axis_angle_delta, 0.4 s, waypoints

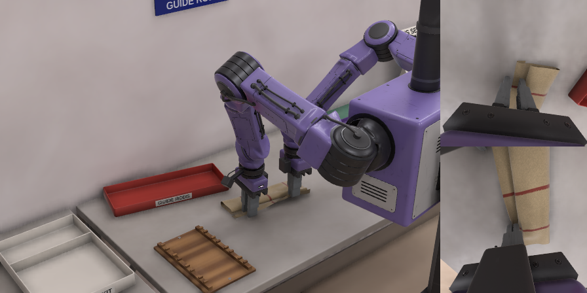R 438 -55 823, 0 0 -100, 96 -27 0, 2. L 475 93 813, 7 -2 -100, 97 -24 7, 18. Base. Camera -581 1209 1815, 64 -61 -46, -70 -72 -2

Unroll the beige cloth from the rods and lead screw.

right position: 0.0 0.0 -0.1; rotation: -0.10 0.17 -0.98 0.6; gripper: 0.0
left position: 0.4 -0.1 -0.2; rotation: -0.78 -0.60 0.20 0.1; gripper: 1.0
base: 0.0 0.0 0.0
